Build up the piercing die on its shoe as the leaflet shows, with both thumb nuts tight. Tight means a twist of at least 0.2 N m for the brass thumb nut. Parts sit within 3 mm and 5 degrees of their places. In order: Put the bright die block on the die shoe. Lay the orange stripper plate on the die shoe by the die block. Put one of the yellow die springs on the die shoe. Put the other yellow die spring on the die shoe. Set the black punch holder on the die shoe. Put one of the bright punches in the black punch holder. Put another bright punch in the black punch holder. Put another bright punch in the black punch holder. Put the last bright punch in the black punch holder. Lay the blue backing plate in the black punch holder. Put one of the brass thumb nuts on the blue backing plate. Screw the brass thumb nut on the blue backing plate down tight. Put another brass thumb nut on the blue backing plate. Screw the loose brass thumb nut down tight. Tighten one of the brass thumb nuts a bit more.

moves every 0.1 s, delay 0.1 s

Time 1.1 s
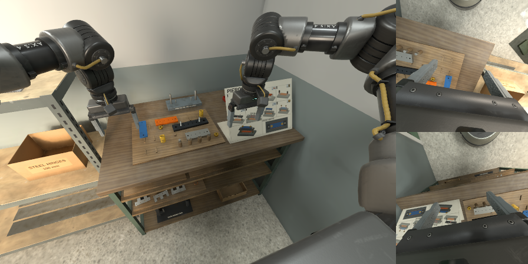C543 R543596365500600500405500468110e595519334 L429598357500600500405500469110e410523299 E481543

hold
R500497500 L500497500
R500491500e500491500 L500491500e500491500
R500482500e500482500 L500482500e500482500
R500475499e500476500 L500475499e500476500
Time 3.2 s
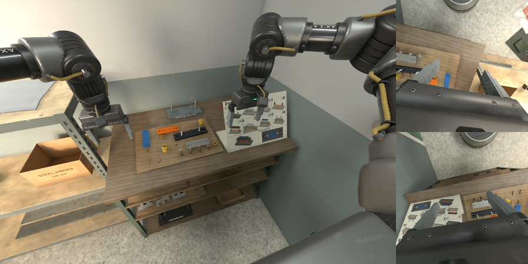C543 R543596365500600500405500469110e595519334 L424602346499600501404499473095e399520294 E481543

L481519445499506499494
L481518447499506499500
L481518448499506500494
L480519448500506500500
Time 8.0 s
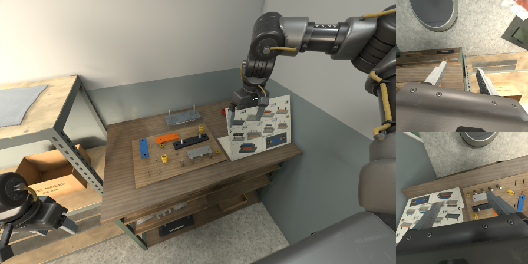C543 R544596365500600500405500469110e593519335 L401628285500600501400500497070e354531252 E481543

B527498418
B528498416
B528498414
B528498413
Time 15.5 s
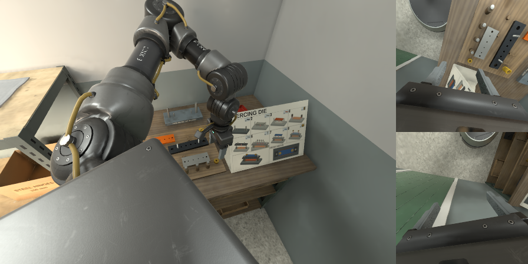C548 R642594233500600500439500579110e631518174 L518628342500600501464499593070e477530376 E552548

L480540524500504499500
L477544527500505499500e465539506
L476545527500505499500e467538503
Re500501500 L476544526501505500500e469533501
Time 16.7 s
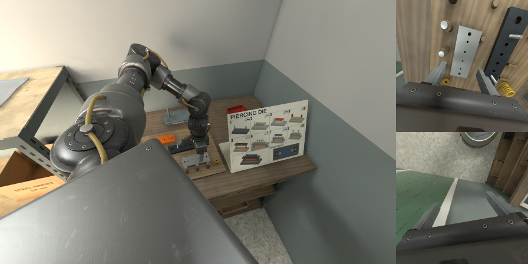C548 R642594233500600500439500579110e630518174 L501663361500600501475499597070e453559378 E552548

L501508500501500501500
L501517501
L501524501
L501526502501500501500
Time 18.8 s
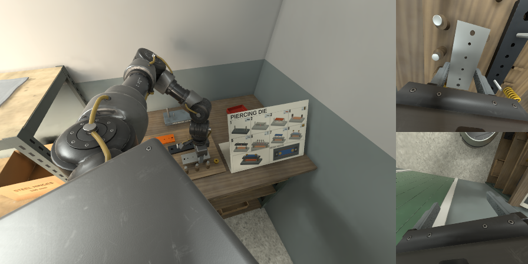C548 R642594233500600500439500579110e630517173 L501668361499600502475498597056e457562378 E552548

L500465498
L500482499
hold
hold
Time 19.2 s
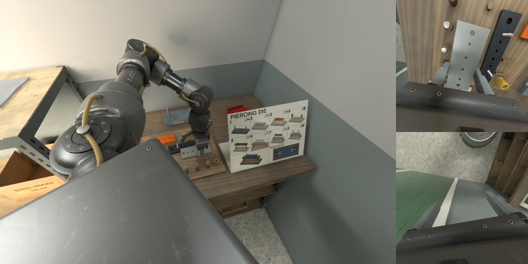C548 R642594233500600500439500579110e630517174 L502657361499600502475498597056e453555378 E552548

hold
hold
hold
hold
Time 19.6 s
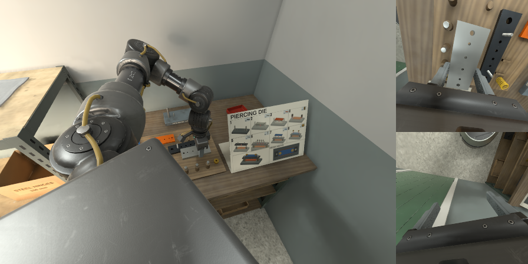C548 R642594233500600500439500579110e630517173 L501657361499600502475498597056e453555378 E552548

L500496499
hold
hold
hold
L491497507499500501500
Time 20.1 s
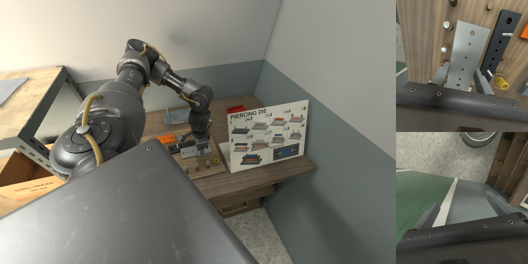C548 R642594233500600500439500579110e630517173 L502656361499600502475498597056e453555378 E552548

L482498518
L472498529
L466498536e462497492
L463498539e463496491
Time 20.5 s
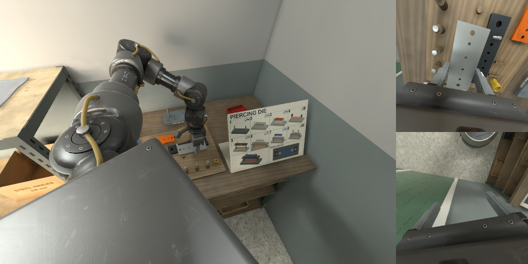C548 R642594233500600500439500579110e630517174 L495657368499600501476498597056e445555377 E552548

L462498541e465496490
L464498540499499500500e472498491
L463498540e477499492
L463498541500500501500e482502493
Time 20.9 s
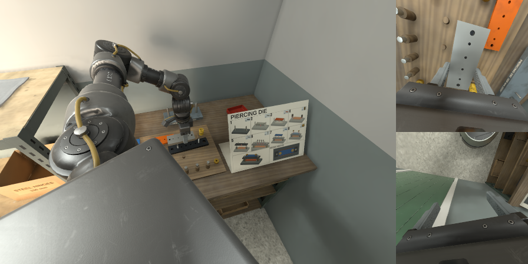C548 R642594233500600500439500579110e630517173 L481657384499600500475500597056e431554373 E552548

L462498540500500501500
L463498540
L465499538
L475503527
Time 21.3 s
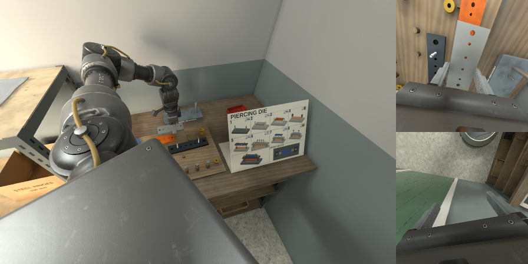C548 R642593233500600500439500579110e630517173 L465657401499600499475501597056e425555371 E552548

L485507515
L495505506
L499500501500500501500
hold
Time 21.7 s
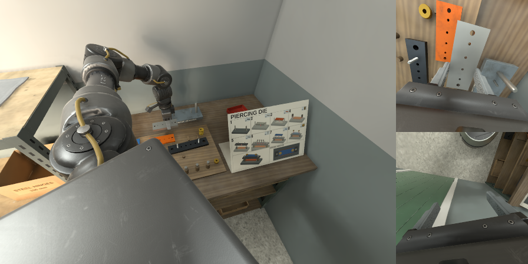C548 R642593233500600500439500579110e630517173 L458660409498600499475501597056e426556371 E552548

hold
hold
B500500497
B500500490
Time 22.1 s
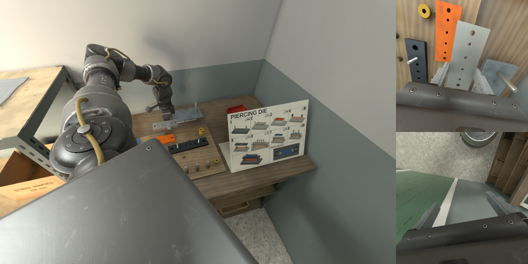C548 R642593233500600500439500579110e630517173 L458660410498600499475501597056e426556371 E552548

B500500485
B500500488
B507500489
B522500482
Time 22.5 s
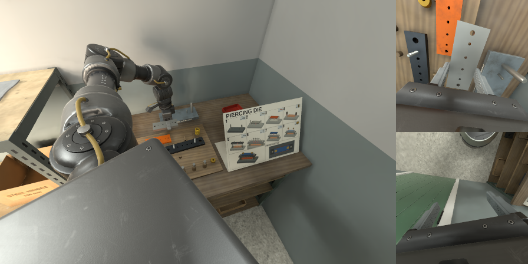C548 R642594233500600500439500579110e630517174 L458660410498600499475500597056e425556371 E552548

L502498501 B536499470
R506503503 L507499503499501501500 B542499463
R508505501 B538499466
B524499478
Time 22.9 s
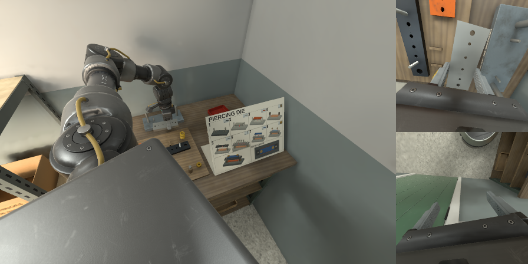C548 R642593232500600500439500579110e629517172 L458661409499600498476501597056e422556368 E552548

hold
R488494492 L488494493
R485493492 L485495492501499499500
hold
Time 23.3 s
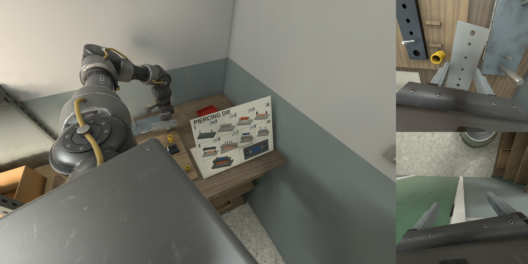C548 R640593231500600500439500579110e628517170 L456660408498600499475501597056e422556369 E552548

hold
hold
hold
hold
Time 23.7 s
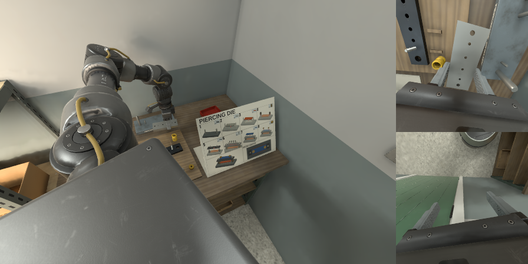C548 R641594232499600500439500579110e629517173 L457661409498600499475501597056e424556370 E552548

hold
hold
L495488501 B500500500
R503502500 L495482508500499501500
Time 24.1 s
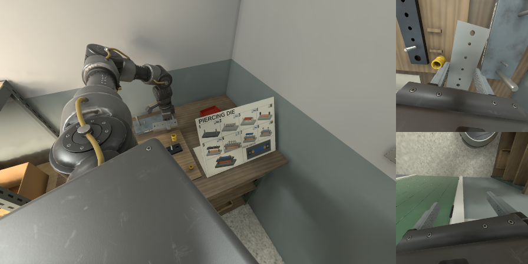C548 R642593233500600500439500579110e632517174 L458660410499600499475501597056e427556372 E552548

L486479519500497501500
L473480526500495500500
L463480529501493500500
L460482530501493500500
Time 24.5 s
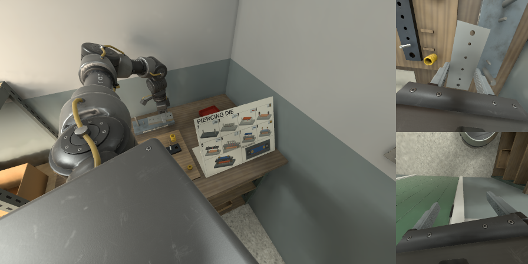C548 R642594233500600500439500579110e630517173 L447652419499600499469501595056e424555370 E552548

L462487531501494500500
L468496530501494501500
L480515520
L490531510
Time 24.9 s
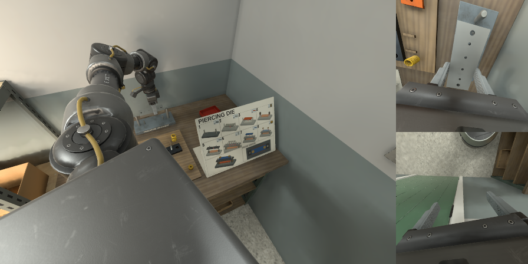C548 R642593233500600500439500579110e631517173 L436651430500600499462500592056e429556372 E552548

L496533502500500501500
L498523499
L499511498
hold
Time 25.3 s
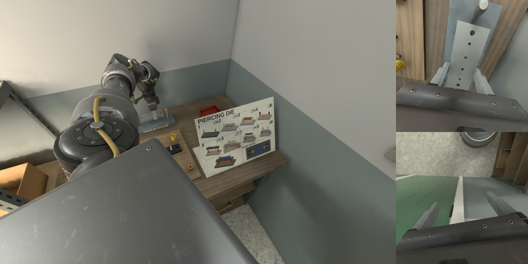C548 R642593233500600500439500579110e630517173 L434663431500600499462500592056e437565374 E552548

hold
hold
hold
L501497501500499502500
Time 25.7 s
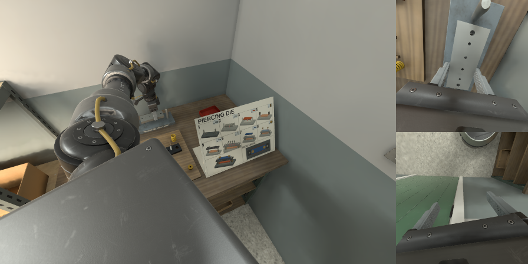C548 R642594233500600500439500579110e630517173 L434664431499600500461500592056e437566374 E552548

L502499502
L502502501501500502500
L501505499
L500510499500500501500
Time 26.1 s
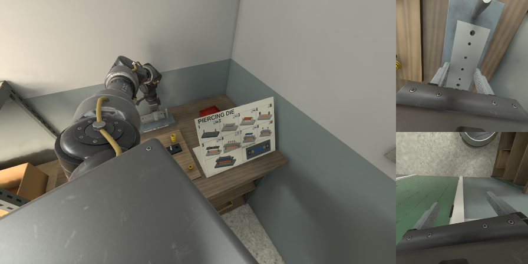C548 R642594233500600500439500579110e630517173 L434665432497600500461499592056e439567374 E552548

L500513499
L500514499
L500510499
L500504499
